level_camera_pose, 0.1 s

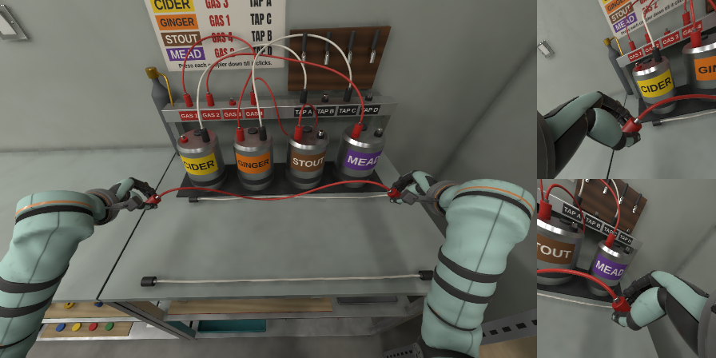R 297 370 320, -21 91 36, 45 -23 86, 17, tips 13 23 104, 18 52 105, 3 53 105. L -295 367 311, 26 91 33, 43 20 -88, 18, tips 12 -25 104, 17 -55 105, 3 -55 105. Base. Head 0 32. Camera 541, -2 70 72, 100 3 0
R574592330479591536545477586017t500500500i500500500m500500500 L426592328526591533543520412018t500500500i500500500m500500500 B500500500 E500500

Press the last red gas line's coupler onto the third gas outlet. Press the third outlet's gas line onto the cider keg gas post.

R572589331475588541551476583002t501514496i499491496m501494498 L425588330531587538549520415003t501488497i500508498m500504498
